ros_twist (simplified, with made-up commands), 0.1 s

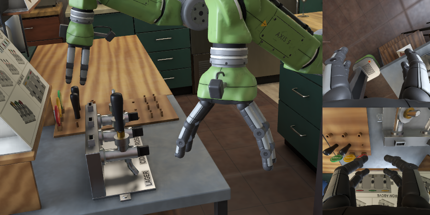R 680 -125 191, 25 -2 -97, 0 100 -3, 36, tips 18 -26 147, 18 26 146, -18 26 146, -18 -26 147. L 422 360 168, 11 16 -98, 84 -54 0, 126, tips 18 74 147, 18 -74 147, -18 -74 147, -18 74 147. Base. Camera 607 924 501, -13 -92 -38, -98 17 -7

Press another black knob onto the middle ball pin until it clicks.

right_twist: {linear: {x: 0.059, y: -0.215, z: -0.063}, angular: {x: 0.00, y: 0.00, z: 0.00}}
right_gripper: {position: 0.036}
right_thumb: {thumb_x: 0.000, thumb_y: 0.000, thumb_z: 0.000}
right_index: {index_x: 0.000, index_y: 0.000, index_z: 0.000}
right_middle: {middle_x: 0.000, middle_y: 0.000, middle_z: 0.000}
right_ring: {ring_x: 0.000, ring_y: 0.000, ring_z: 0.000}
left_twist: {linear: {x: 0.000, y: 0.000, z: 0.000}, angular: {x: 0.00, y: 0.00, z: 0.00}}
left_gripper: {position: 0.126}
left_thumb: {thumb_x: 0.000, thumb_y: 0.000, thumb_z: 0.000}
left_index: {index_x: 0.000, index_y: 0.000, index_z: 0.000}
left_middle: {middle_x: 0.000, middle_y: 0.000, middle_z: 0.000}
left_ring: {ring_x: 0.000, ring_y: 0.000, ring_z: 0.000}
cmd_vel: {linear: {x: 0.000, y: 0.000}, angular: {z: 0.00}}
